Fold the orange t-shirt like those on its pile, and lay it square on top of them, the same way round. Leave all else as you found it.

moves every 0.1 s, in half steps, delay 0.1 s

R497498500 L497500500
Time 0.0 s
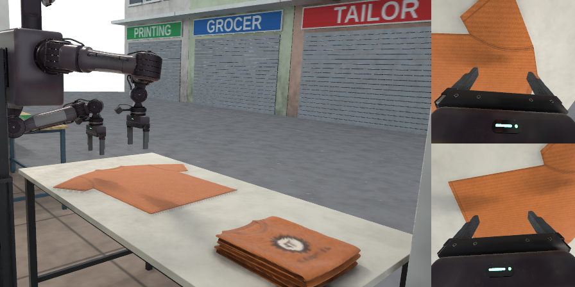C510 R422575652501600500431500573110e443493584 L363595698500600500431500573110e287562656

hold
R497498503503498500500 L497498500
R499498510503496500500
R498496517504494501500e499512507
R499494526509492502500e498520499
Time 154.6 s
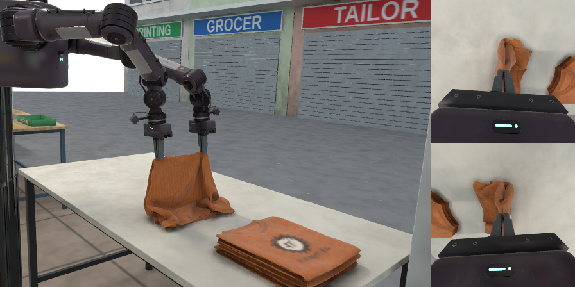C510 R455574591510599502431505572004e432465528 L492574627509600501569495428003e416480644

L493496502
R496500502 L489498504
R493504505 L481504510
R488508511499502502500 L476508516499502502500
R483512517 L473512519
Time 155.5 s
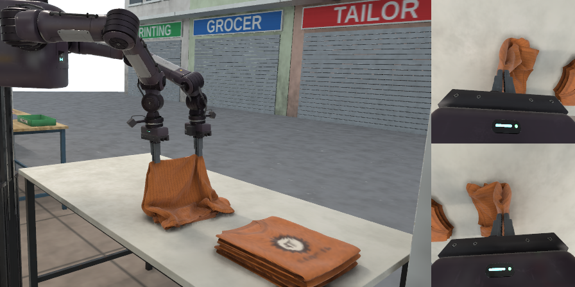C510 R451578595508600502431504572004e433469533 L488578632508600501569496428003e416479655

R468530528502500504500 L462530531502500504500
R467532532 L462530531
R467534532500500503500 L462532531500500503500
R464536532e496528544 L464536529499500504500
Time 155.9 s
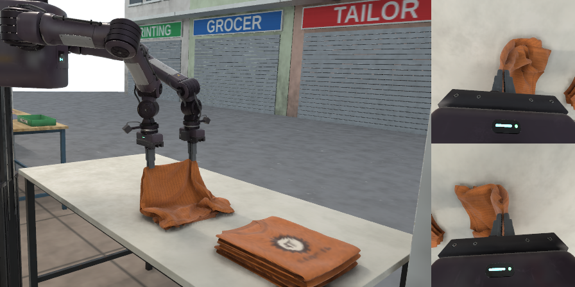C510 R444585601506600503431502573004e433475538 L480585639505600502569498427003e415481663

R465538531500500503500 L464540529
R467542529500500503500 L464540529
R467544529 L464540529499500502500
R465542528499500502500 L467540529
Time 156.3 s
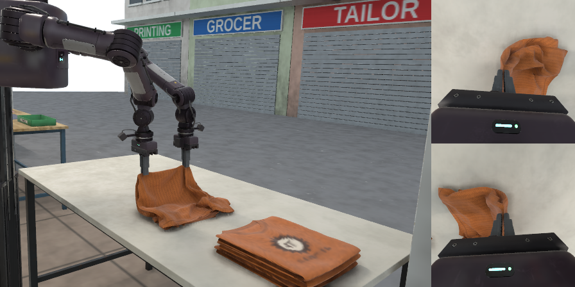C510 R438593608504600502431501573004e432481547 L474593645504600502569499428003e413484671

R468542528 L468540531499500502500
R471542528 L471540528
R472542526500500500500 L472540526500500503500
R473540525499500502500 L473540525
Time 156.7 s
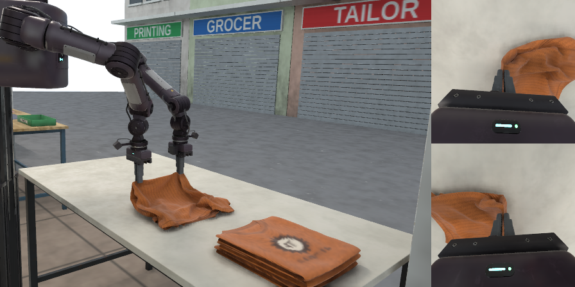C510 R431603615502600502431501573004e428490555 L467603652502600501569499428003e410489676

R476538522e476542527 L475540523
R477538520e474544520 L476540522498500499500
R479536518e473542519 L477538520
R481532515500500500500e473538519 L480534517499500502500
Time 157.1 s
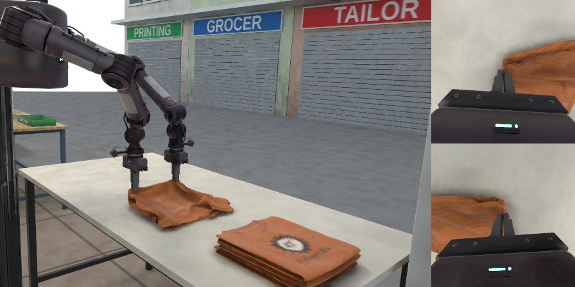C510 R426612620502600501431501573004e423499561 L462612657501600500569500428003e408494678

R484530512e476534519 L483530514
R485528508e477532514 L485526508
R486522507e480528511 L489522506
R490518505e482520511 L489518504
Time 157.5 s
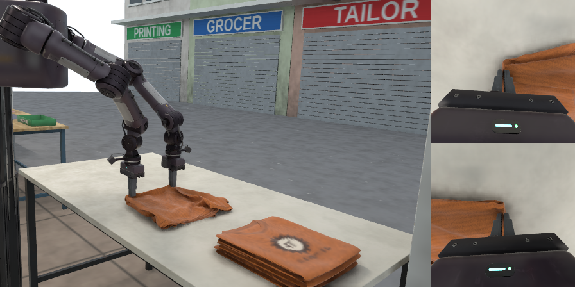C510 R423620624501600500431501572004e418506565 L459620661500600499569499428003e406499677

R492512503e487514512 L490512502
R494506500500500503500
hold
L497498500
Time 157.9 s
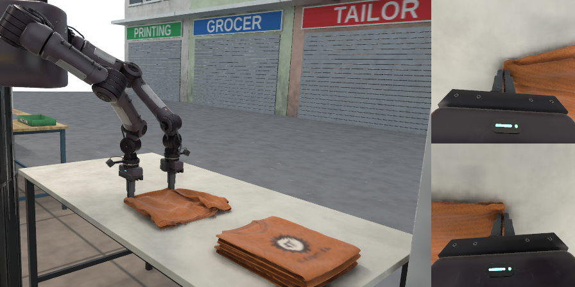C510 R421624626501600500431501573004e415509566 L457624662500600499569499428003e405501676

hold
hold
R496498499500500500515 L496496499500500500510
R494498500500500500523 L493494502500500500524
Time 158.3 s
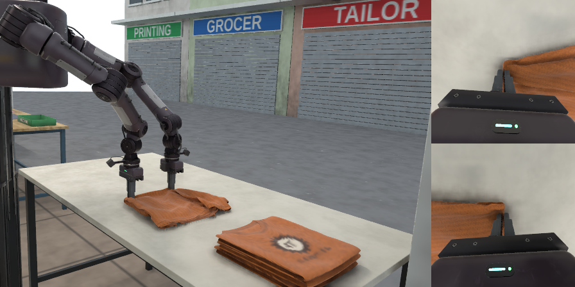C510 R421624626501600500431500573004e415509566 L457624663500600499569499428003e405501677

R493496502 L495492503
R493494502500500500528 L493492502500500500535
R496492499 L494492500
R497488497 L496488499
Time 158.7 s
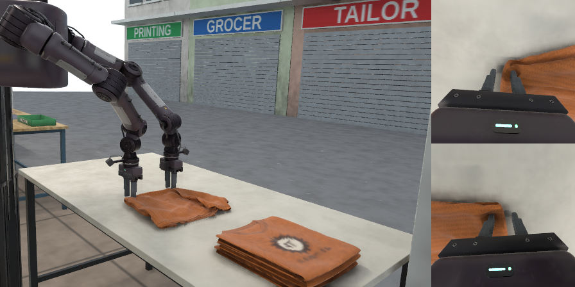C510 R420623627501600500431501572039e415509567 L456623664500600499569499428038e405500679

R501470493 L500468494
R505450488 L505450494
R508446488 L507446492
R508452491500500500504 L505450488
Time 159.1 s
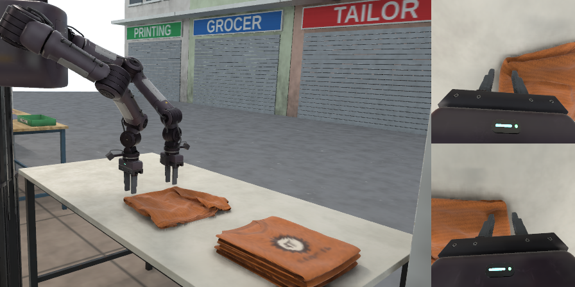C510 R421617625501600500431501572039e419506564 L457617663501600499569499428038e405495682

R508456488 L506452487502500501505
R510454485e520472483 L510452485
R512454484e520470483 L512450484500500500500
R513452482 L512450484500500500503
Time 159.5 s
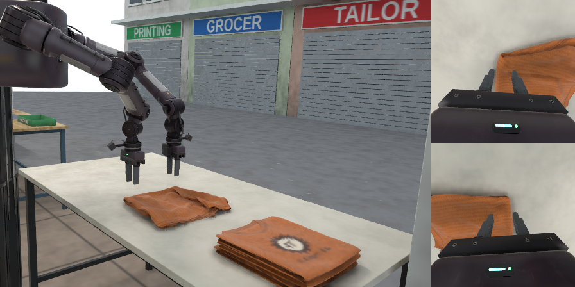C510 R423607623501600500431501572043e423500559 L459607661500600500569499427038e406489685

R512454484 L512452484
R511456481 L511454481
R511456481 L511456481e512476486
R513458482 L510458482
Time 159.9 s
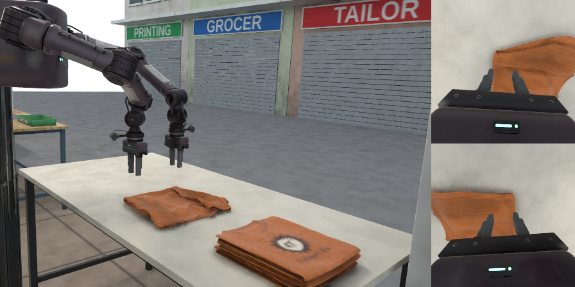C510 R426597620501600500431501572043e427495554 L462596657500600499569499427041e407483685

R511460481 L510462482
R512462484 L513464482
R513466485 L510464485500500500505
R512468486500500500504 L509464487
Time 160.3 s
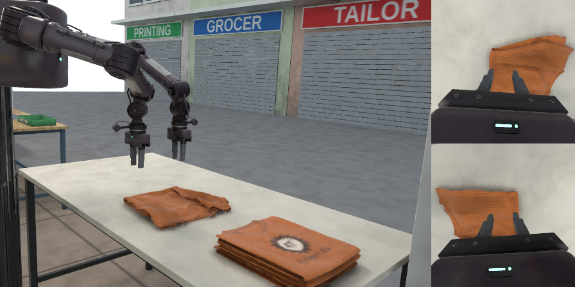C510 R430587616501600500431501572043e430490549 L466587653500600499569499427041e409478684

R509472487 L509470487
R508474488e506478490 L510472485
R506478490 L506478490500500500505
R505482491500500500497 L505482491500500500497
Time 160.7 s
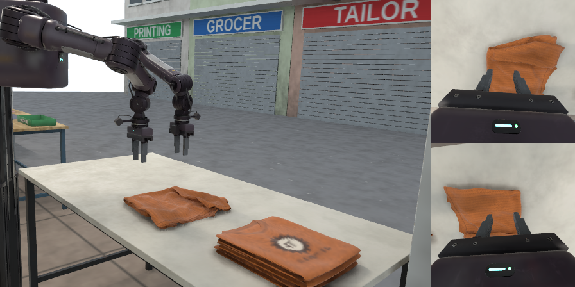C510 R432581613501600500431501572047e431486545 L468581651500600499569499427046e410475682

L502488494
R500496497
hold
hold
hold
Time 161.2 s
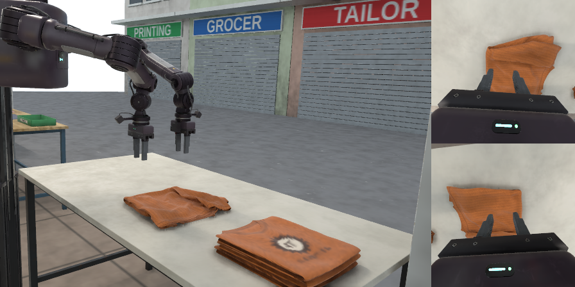C510 R433579613501600500431501572044e431484544 L469579650500600499569499427043e410474681

hold
B502497500
B508489500
B517477500
B525466500
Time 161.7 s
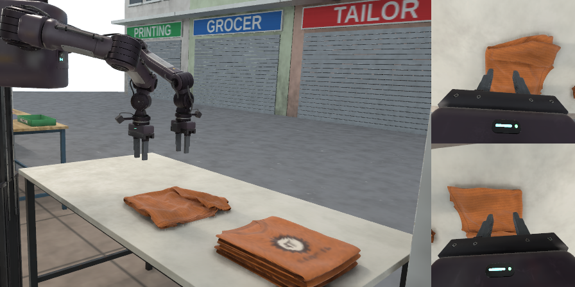C510 R433579612501600500431501572044e433484543 L469579650500600499569499427043e412474680

B531459499
B534454499
R497498497 B534454499
B531457500
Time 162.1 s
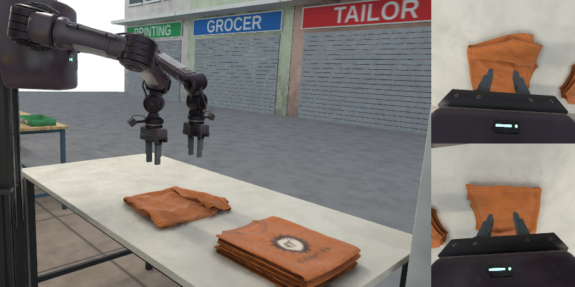C510 R450580595501600500431500573044e448484527 L486579632500600499569499427043e428475663

B527464500
B520473500
B511485500
hold
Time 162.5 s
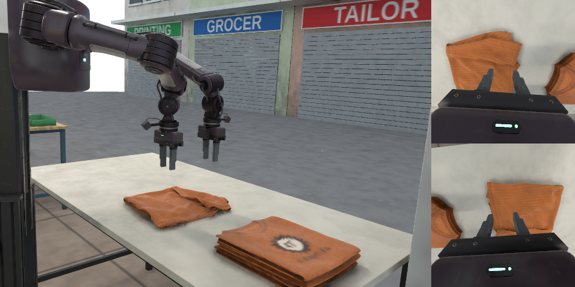C510 R464579580501600500431500573044e462484513 L501579617500600500569500427043e441474650

hold
B500499500
B501492500
B501480499
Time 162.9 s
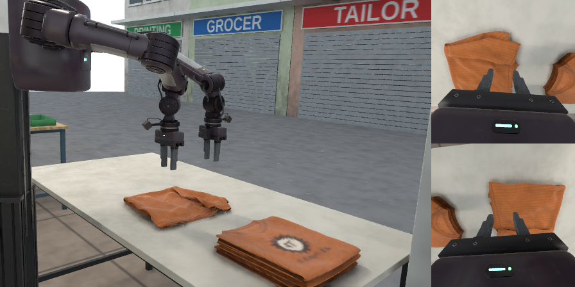C510 R464579581501600500431501573044e463484511 L500579618501600499569499427043e442474649

B501466498
B501457498
B501458498
B500467499
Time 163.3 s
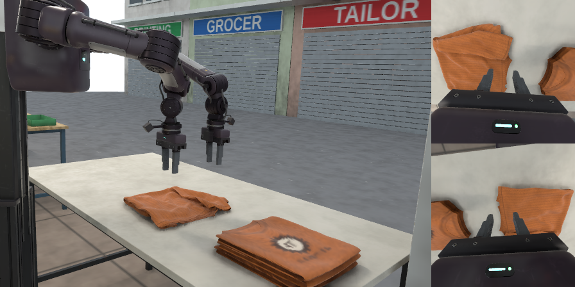C510 R467579567501600500432501573044e465484497 L504579604500600499568499427043e445475635

B500482500
hold
hold
hold
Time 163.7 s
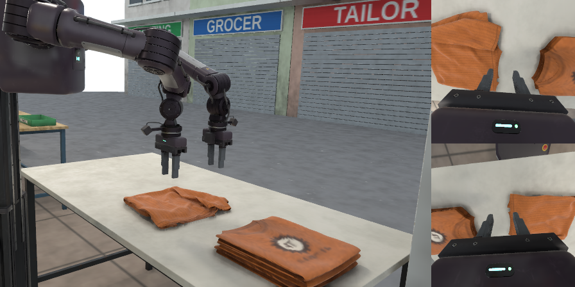C510 R468579555501600501432500573044e466484489 L505579592500600500568500427043e446474626

hold
hold
hold
L497496495
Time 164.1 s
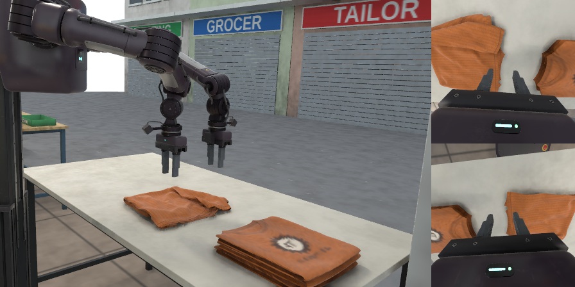C510 R468579558501600500432501573044e467484489 L505579595500600499568499427043e446474626

hold
hold
hold
R498504499 L497502497
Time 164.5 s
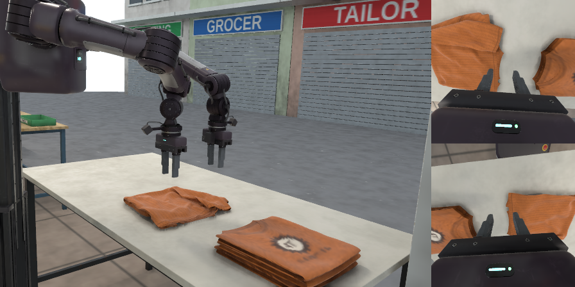C510 R468579557501600500432501573044e466484489 L505579594500600499568499427043e447474626

R498514496e499518502 L497514495e504520493
R497530495e500532500 L497530495e504536493
R498544496e499544502 L497542497e504548493
R500548500e497546503 L498548499e504548490
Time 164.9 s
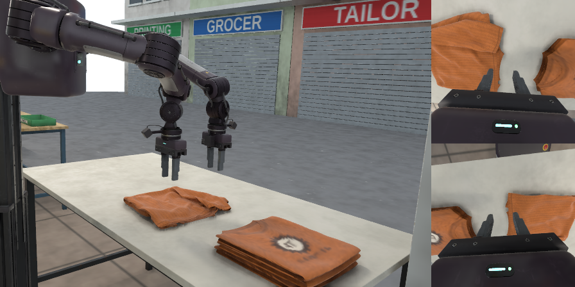C510 R468583558501600500432501573044e466488489 L505583594500600499568499427043e447478626

R497542500e499542504 L497544500e504544490
R498536499e500538503 L497536500e504542493
R498536499e500538500 L497534500e502542494
R497538497e499540502 L497536497e504542493
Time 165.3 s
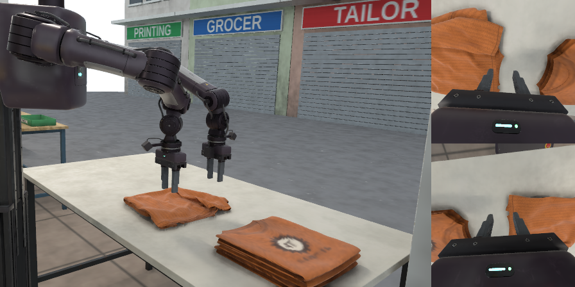C510 R468592558501600500432501573044e466497489 L505592594500600499568499427043e447488626

R497536497e500538500 L497534497e504540493
R498534499e502538501 L498534499e502542494
R498528499e500536500 L497528500e503540497
R498516499e500524500 L497516500e501524496
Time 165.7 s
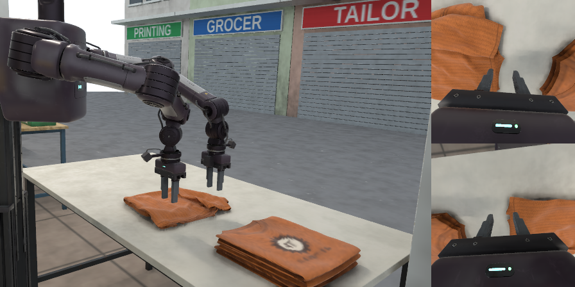C510 R468602558501600500432501573044e466506489 L505601594500600499568499427043e447496626

hold
hold
hold
R497500497
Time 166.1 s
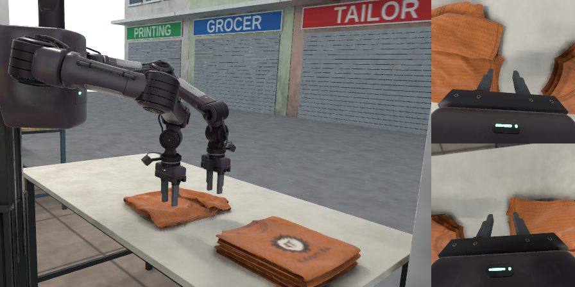C510 R468603558501600500432501573044e466509489 L505603595500600499568499427043e446499626

hold
R497502500 L502502501501500498500
R496506502501500498503 L506506508503500497503
R493512505503500497500 L511512515504500495500
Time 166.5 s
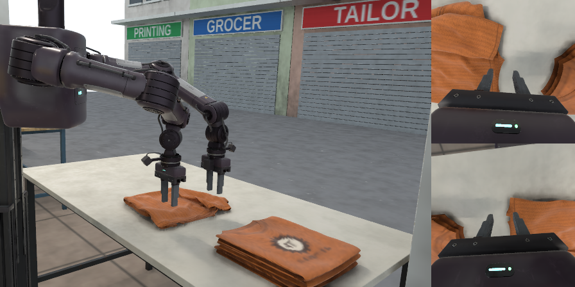C510 R468604558501600500432501573044e466509489 L505603595500600499568499427043e447499626

R492514503503500497497 L516514522504500495497
R492516506504500495500 L517516523504500495500
R493516508504500495492 L520518523507500495492
R492518506505500497500 L520520523508500494500
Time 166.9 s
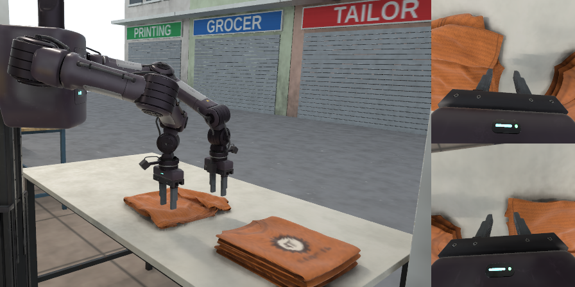C510 R467607559504600502432501573044e466511489 L509607599504600502568499427046e447501625

R490518505505500497500 L522520524507500492493
R492516503504498495500 L520518523505500494500
R492514506 L520516520505500494500
R492514503503500497500 L517514520505498494500
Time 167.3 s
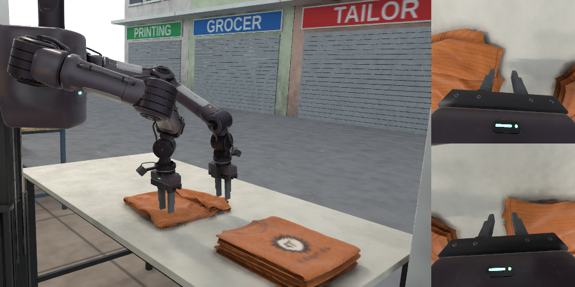C510 R466611561506600505431501573039e465513489 L514612604508599507568500427037e448504621

R495512503503500497503 L514514517504500495500
R494506500 L509508511
R496500499501500498500 L503502503501500498500
hold
